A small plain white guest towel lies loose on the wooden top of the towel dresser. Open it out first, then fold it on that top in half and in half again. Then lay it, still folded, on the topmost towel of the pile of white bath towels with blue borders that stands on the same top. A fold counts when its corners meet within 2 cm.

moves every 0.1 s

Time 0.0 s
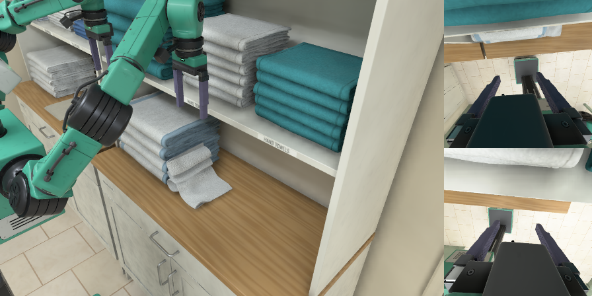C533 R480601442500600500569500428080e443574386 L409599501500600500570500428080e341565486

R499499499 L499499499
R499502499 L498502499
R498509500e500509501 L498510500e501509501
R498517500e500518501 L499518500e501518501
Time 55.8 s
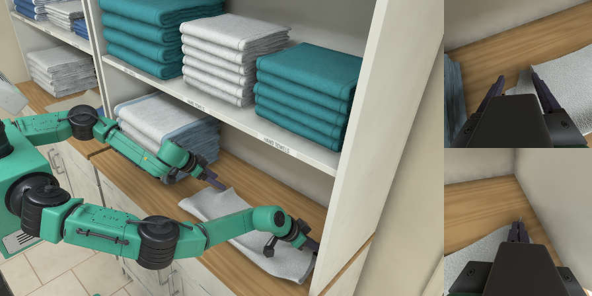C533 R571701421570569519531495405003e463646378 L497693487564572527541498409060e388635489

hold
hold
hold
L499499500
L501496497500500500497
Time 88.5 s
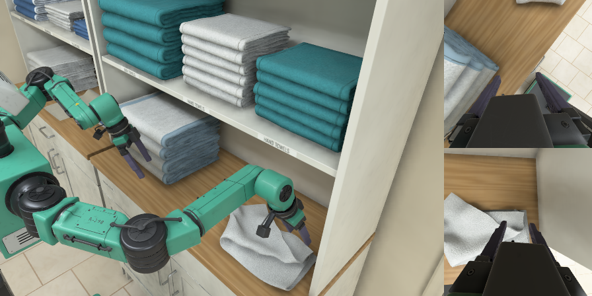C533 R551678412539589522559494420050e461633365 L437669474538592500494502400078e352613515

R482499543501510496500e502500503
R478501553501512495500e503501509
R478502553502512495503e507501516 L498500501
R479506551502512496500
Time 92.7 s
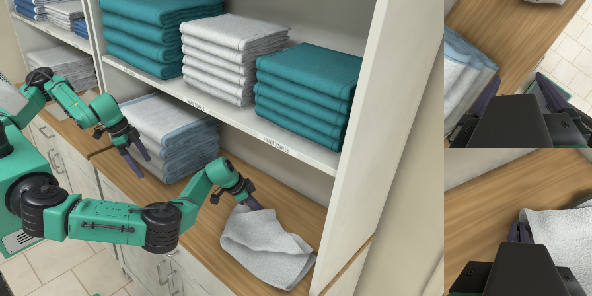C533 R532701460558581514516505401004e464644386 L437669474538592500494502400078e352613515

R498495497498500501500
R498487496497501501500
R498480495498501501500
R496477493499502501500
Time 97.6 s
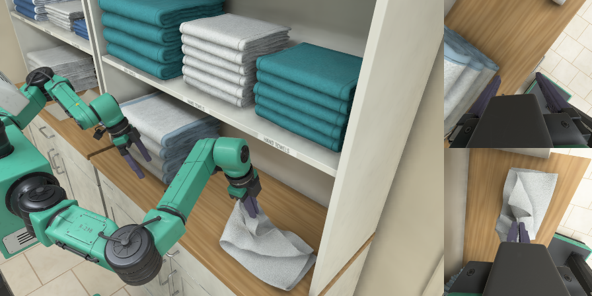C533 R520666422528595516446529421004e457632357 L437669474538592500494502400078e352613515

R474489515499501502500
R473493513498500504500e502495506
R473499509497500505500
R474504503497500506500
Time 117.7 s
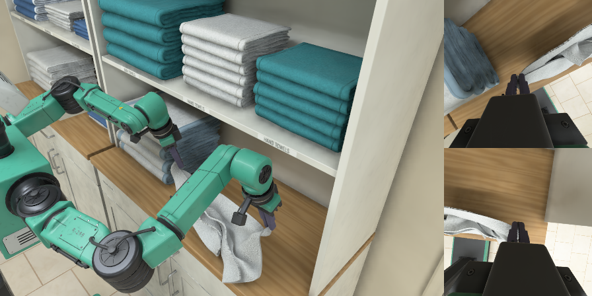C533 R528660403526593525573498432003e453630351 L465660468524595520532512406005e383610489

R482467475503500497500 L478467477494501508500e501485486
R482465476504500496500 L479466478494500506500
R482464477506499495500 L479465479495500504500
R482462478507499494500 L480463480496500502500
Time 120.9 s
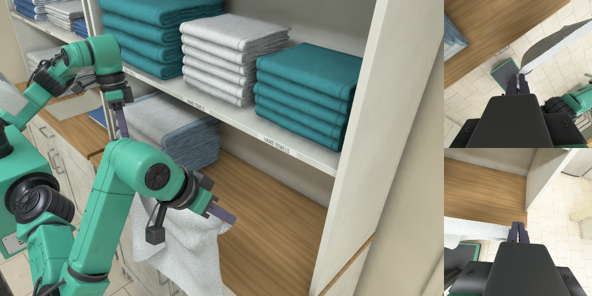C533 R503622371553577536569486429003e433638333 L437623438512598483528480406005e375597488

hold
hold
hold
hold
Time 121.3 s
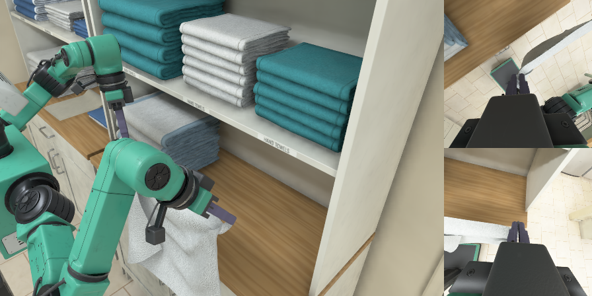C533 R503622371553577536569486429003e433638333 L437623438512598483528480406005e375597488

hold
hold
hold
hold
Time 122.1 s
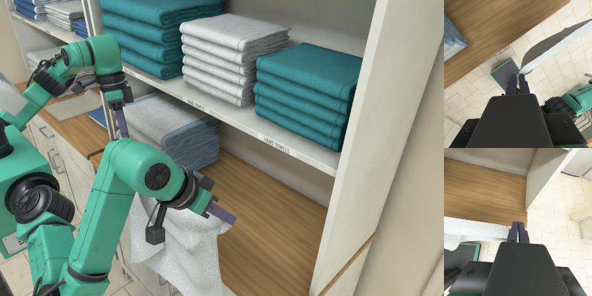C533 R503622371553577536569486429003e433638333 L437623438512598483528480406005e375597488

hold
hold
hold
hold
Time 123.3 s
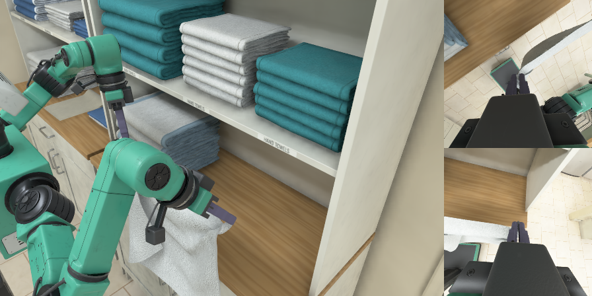C533 R503622371553577536569486429003e433638333 L437623438512598483528480406005e375597488

hold
hold
hold
hold
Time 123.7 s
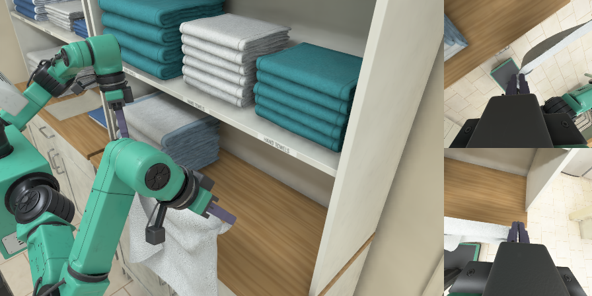C533 R503622371553577536569486429003e433638333 L437623438512598483528480406005e375597488

hold
hold
hold
hold
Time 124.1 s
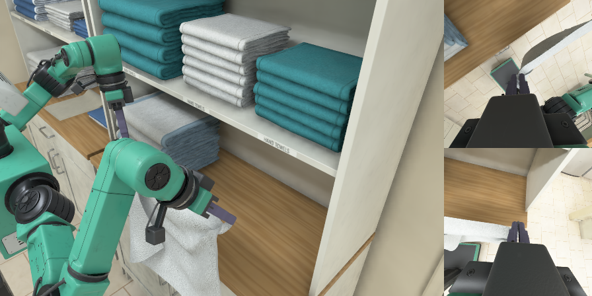C533 R503622371553577536569486429003e433638333 L437623438512598483528480406005e375597488

hold
hold
hold
hold
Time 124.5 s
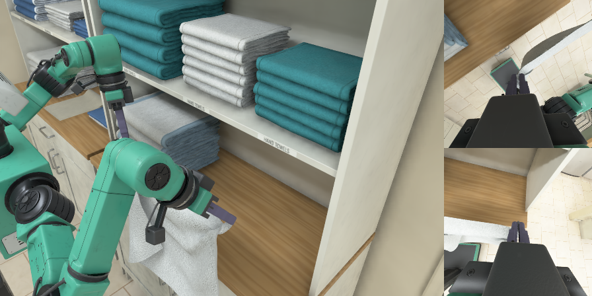C533 R503622371553577536569486429003e433638333 L437623438512598483528480406005e375597488

hold
hold
hold
hold
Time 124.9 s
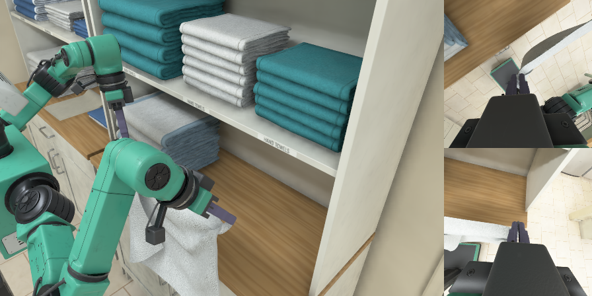C533 R503622371553577536569486429003e433638333 L437623438512598483528480406005e375597488

hold
R497516510496500504500 L496517510506505501500
R496533519492500508500 L495534520512510502500
R498541524492501510500 L498541525513511502500e501510509
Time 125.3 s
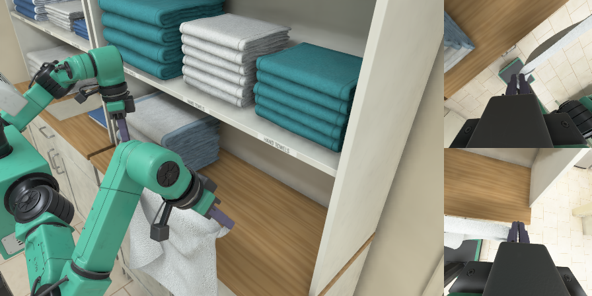C533 R502631376547583530570486430003e432638333 L436632443509599493520491402005e376599490

R500540524493501510500 L501540524511511502500
R502539522493500509500 L503539522509510501500
R505538520494500509500 L506538522508509499495
R511535521496499507500 L511535522506507497500
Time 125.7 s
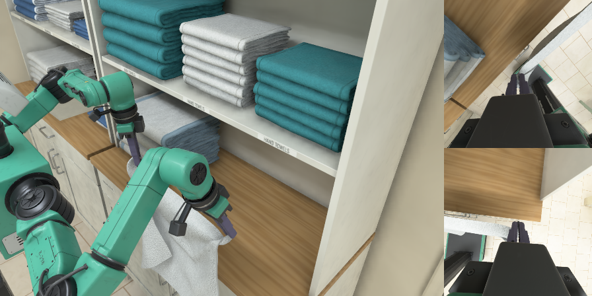C533 R505649386535591521571489431003e435636334 L439649453509600504506504400005e376605495

R517532521498499505500 L517533521504505495500
R523530521500500503500 L523530521503502494500
R527527520 L527528521503499493500
R531524520501500499500 L531524521503497491500e504510501
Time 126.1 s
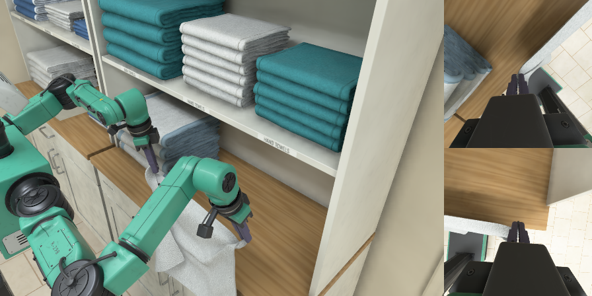C533 R515662395530593521572492431003e441633338 L450662462517598508504508400003e377612498

R533522520502500497500 L533522520504495490500e506507497
R534521520503500496500 L535521521504494489500
R535520521503500495500 L535521521504495489500
R536519523503500493500 L535519523504495488500
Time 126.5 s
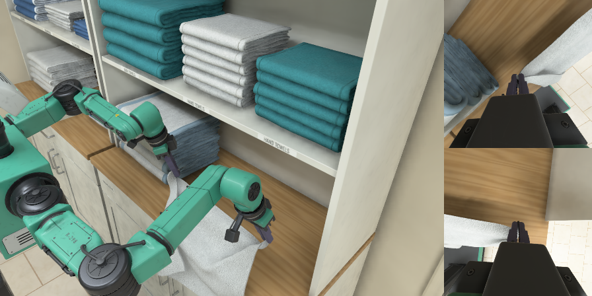C533 R530672404534591524572492431003e449632346 L465672471530594515513512402003e380616497

R536518524503500492500 L536518524504495487500
R535516525502501491500 L536517525504495486500
R535515526502501490500 L535516527505496485500
R536515527502501489500 L535515528505496484500e505515497
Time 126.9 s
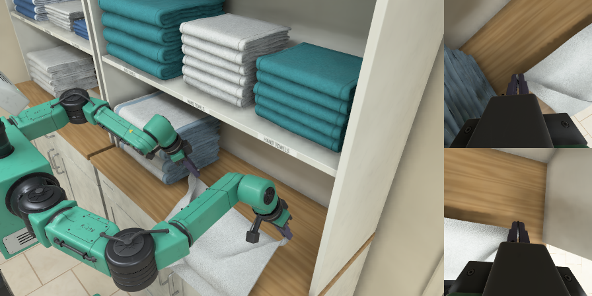C533 R546680415544586526570486430003e456633356 L480680482546586524521515403003e383623496

R536514528502501488500e515503528 L535514528504496484500e506516495
R535513528502501488500 L536514528504496484500e506520493
R535512528502501488500 L535513529504496483500e508523491
R535513528502501488500 L535513529504496483500
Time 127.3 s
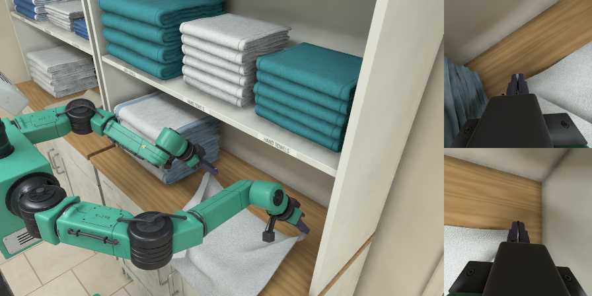C533 R561688427556578528567477429003e462635369 L495687495561573531530515406003e386631493

R533512527502502488500 L532512527504497484500
R520506517 L520507517503498490500
R506500506501500496500
R500495499 L499496501501499498500
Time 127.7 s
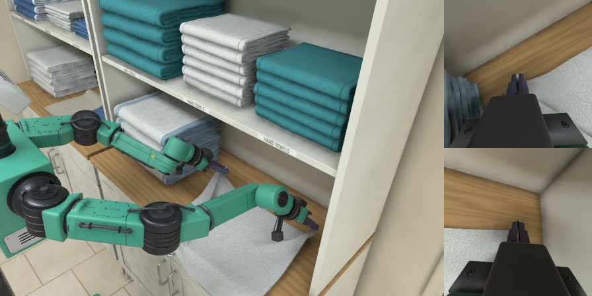C533 R568691433563573528564473428003e464639381 L503691500568564535533515407003e388639488

hold
R498497500500501499500
hold
hold
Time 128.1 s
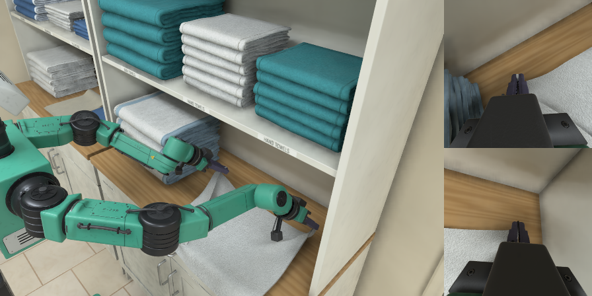C533 R568691433563572528563473428003e464639380 L503690501569564535534515407003e388639488

hold
hold
R498498499 L497497499
hold
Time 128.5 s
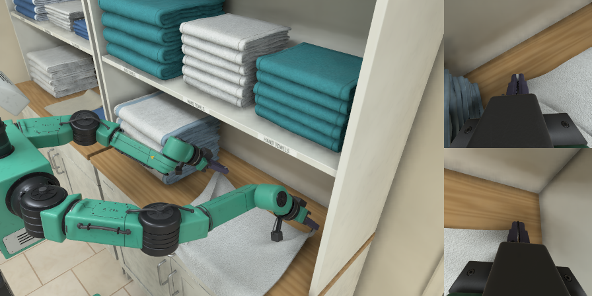C533 R568690432564572528563473427003e464639380 L503690500569564535534515407003e388639488

R498498499 L498498499
hold
hold
hold
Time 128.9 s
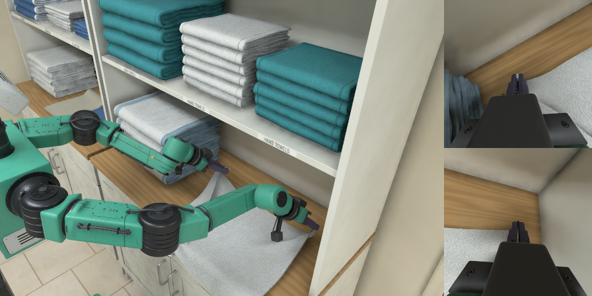C533 R568690432564572528563473427003e464639380 L503690500569564535534515407003e388639488

hold
hold
R500501501501499500500 L494501507500495499500
R503504501502499499500 L490503513500490499500
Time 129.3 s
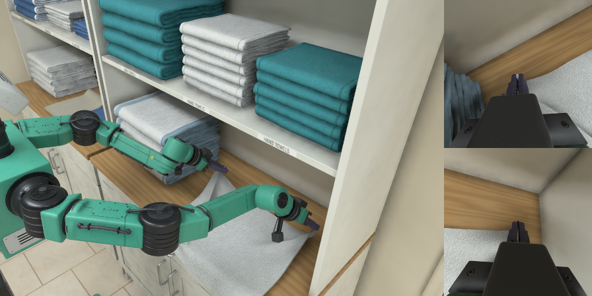C533 R569691432563572529564473428003e464639381 L502690502567563538538514409003e388639488

R503505501502500499500 L488504516501488500500
R503504502502500499500 L488504516501488500500
R503504501502499499500 L488503515501488500500
R502504501502499499500 L488503514501489500500
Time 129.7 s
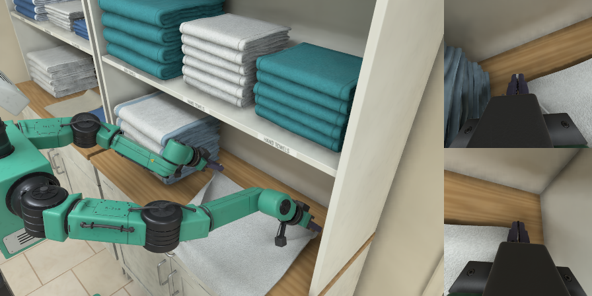C533 R571694433564570532564475427003e464641384 L497692508560563549553515417003e388641488

R501502500 L491502509501493500500
hold
hold
hold
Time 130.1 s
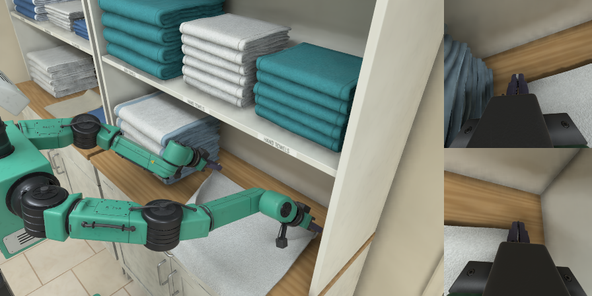C533 R572694434564570533564476427003e464641386 L496693510558563552556516419003e388642487

hold
R498498499
hold
hold
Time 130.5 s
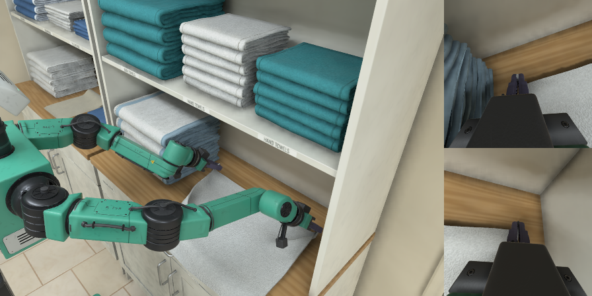C533 R572694433564570533564476427003e464641386 L496693510558563552556516419003e388642487

hold
R497498499500500499500
hold
hold
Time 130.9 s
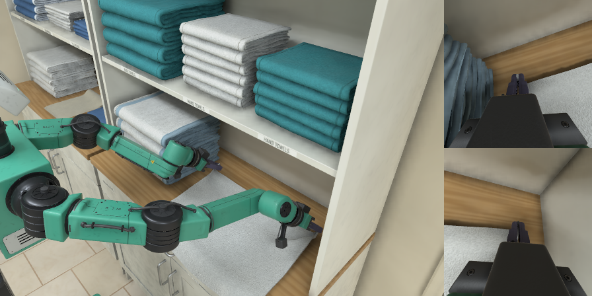C533 R572694433564569533564475427003e464641385 L496693510558563552556516419003e388642487

R498499500
hold
hold
hold
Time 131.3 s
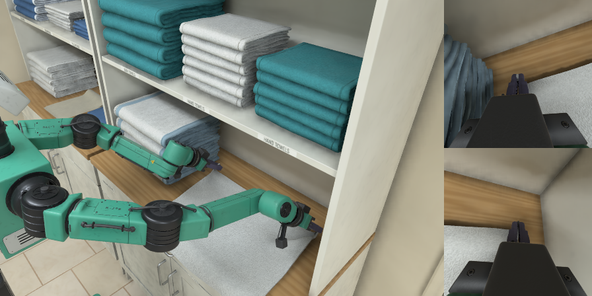C533 R572694433564569533564475427003e464641385 L496693510558563552556516419003e388642487

hold
hold
hold
hold
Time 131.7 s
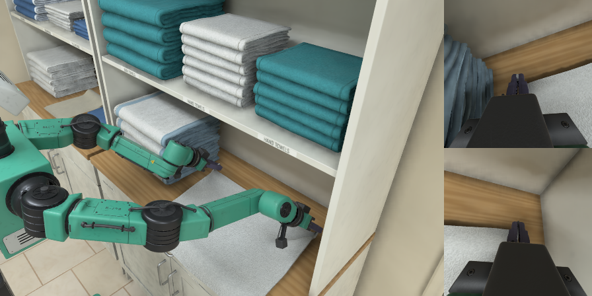C533 R572694433564569533564475427003e464641385 L496693510558563552556516419003e388642487

hold
hold
hold
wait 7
R498497500500500500515 L497498500501500500516
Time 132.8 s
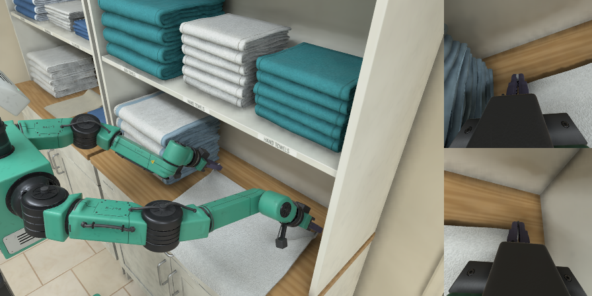C533 R572694433564569533564475427003e464641385 L496693510558563552556516419003e388642487

R498496500500500500534 L497497501500500500534
R498496500 L497496501
R497496500499500500519 L498496500500500500518
R497496500 L498496500
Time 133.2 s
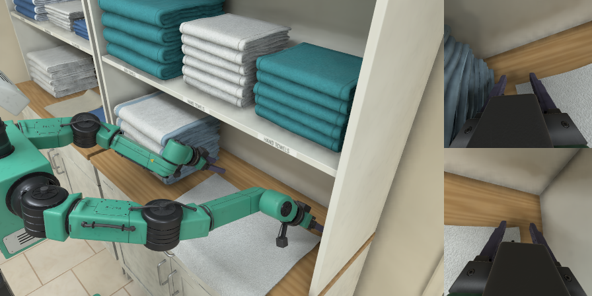C533 R572694433564570532564475427055e464641386 L496692510558563552556516419055e388641488

R496493498500501500521 L496494498500501500521e499494503
R486481487502506503500 L487483487499504503500e495480514
R475470473503511506500 L477471473499508507500e489473522
R466471462503517509500 L470471462499513511500
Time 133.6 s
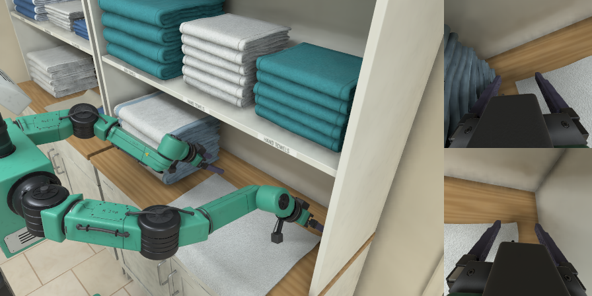C533 R567687428563572528559479422076e463637374 L492686505558566548550518415076e385634494

R463480458504522512500 L467480457498516514500
R463490458505525515500 L467491456497518516500e490479510
R463497458505526516500 L467497456497519517500
R462500459505527517500 L466500457497519518500
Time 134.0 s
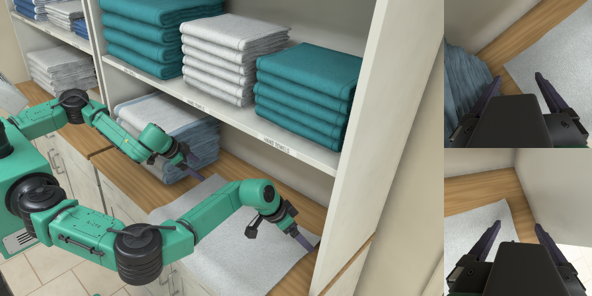C533 R552682410556582513530494405076e458634359 L478681486553579532523523405076e380625500

R463501460505528517500 L466502459497519518500
R464503464505528516500 L467504462497520518500
R465506467505527516500 L468506466497520518500e501493497
R467508470505528517500 L469507470497520518500
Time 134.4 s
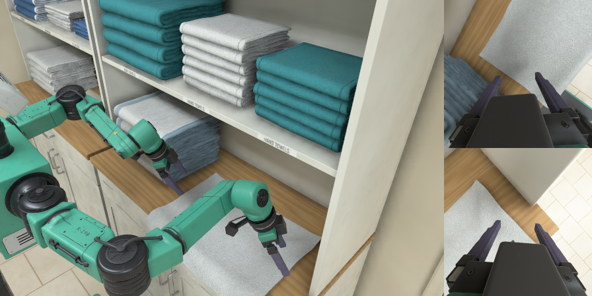C533 R538683394539592501491504401076e453633351 L465682470538591516489521403076e379622500

R468508473505528517500 L470508471497520518500
R468509474505528517500 L470509472497520518500
R468508474505528517500 L469509472497520518500
R468508475505528516500 L469508473497520518500
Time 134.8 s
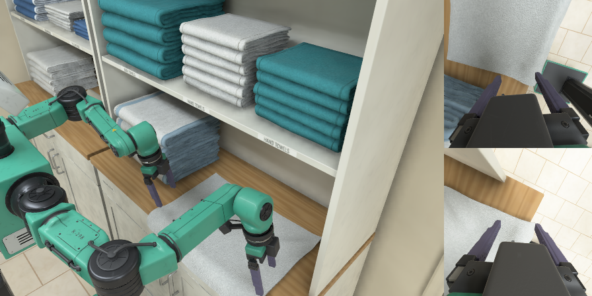C533 R525687383515599497451505413076e451633348 L453686459516599504458511410076e381623498

R470507477505526515500 L471507475498518516500
R480504485503516510500 L481504484499511510500
L492501494499504504500
L498500500
